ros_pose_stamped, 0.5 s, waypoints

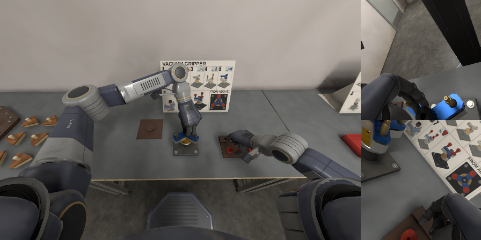R 354 -245 65, 0 0 -100, 92 39 0, 27, tips 15 18 124, 15 76 126, 6 44 74, -10 40 66, -22 39 59. L 403 -29 138, 0 0 -100, 88 47 -1, 23, tips 17 -27 124, 23 -65 126, 6 -64 125, -10 -43 56, -22 -42 51. Base. Head 0 52. Camera 109 -2 589, 61 0 -79, 0 -100 0
right_pose: {position: {x: 0.3541, y: -0.2454, z: 0.0646}, orientation: {x: -0.552, y: -0.834, z: 0.000, w: 0.000}}
right_gripper: {position: 0.0272}
right_thumb: {thumb_x: 0.0153, thumb_y: 0.0177, thumb_z: 0.1240}
right_index: {index_x: 0.0152, index_y: 0.0761, index_z: 0.1256}
right_middle: {middle_x: 0.0060, middle_y: 0.0437, middle_z: 0.0743}
right_ring: {ring_x: -0.0099, ring_y: 0.0399, ring_z: 0.0658}
right_little: {little_x: -0.0215, little_y: 0.0394, little_z: 0.0591}
left_pose: {position: {x: 0.4029, y: -0.0285, z: 0.1384}, orientation: {x: -0.517, y: -0.856, z: 0.003, w: 0.001}}
left_gripper: {position: 0.0229}
left_thumb: {thumb_x: 0.0171, thumb_y: -0.0268, thumb_z: 0.1241}
left_index: {index_x: 0.0233, index_y: -0.0651, index_z: 0.1257}
left_middle: {middle_x: 0.0063, middle_y: -0.0643, middle_z: 0.1248}
left_ring: {ring_x: -0.0100, ring_y: -0.0427, ring_z: 0.0556}
left_little: {little_x: -0.0218, little_y: -0.0419, little_z: 0.0509}
base: {forward: 0.0000, left: 0.0000, turn_left: 0.000}
head: {pan: 0.000, tilt: 0.908}

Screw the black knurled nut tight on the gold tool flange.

right_pose: {position: {x: 0.3539, y: -0.2453, z: 0.0647}, orientation: {x: -0.552, y: -0.834, z: 0.000, w: 0.000}}
right_gripper: {position: 0.0267}
right_thumb: {thumb_x: 0.0154, thumb_y: 0.0177, thumb_z: 0.1240}
right_index: {index_x: 0.0151, index_y: 0.0759, index_z: 0.1256}
right_middle: {middle_x: 0.0057, middle_y: 0.0440, middle_z: 0.0744}
right_ring: {ring_x: -0.0099, ring_y: 0.0403, ring_z: 0.0656}
right_little: {little_x: -0.0213, little_y: 0.0394, little_z: 0.0588}
left_pose: {position: {x: 0.4021, y: -0.0280, z: 0.1383}, orientation: {x: -0.573, y: -0.820, z: 0.000, w: 0.000}}
left_gripper: {position: 0.0080}
left_thumb: {thumb_x: 0.0167, thumb_y: -0.0346, thumb_z: 0.1222}
left_index: {index_x: 0.0226, index_y: -0.0610, index_z: 0.1246}
left_middle: {middle_x: 0.0061, middle_y: -0.0612, middle_z: 0.1237}
left_ring: {ring_x: -0.0105, ring_y: -0.0422, ring_z: 0.0556}
left_little: {little_x: -0.0213, little_y: -0.0413, little_z: 0.0516}
base: {forward: 0.0001, left: 0.0000, turn_left: 0.000}
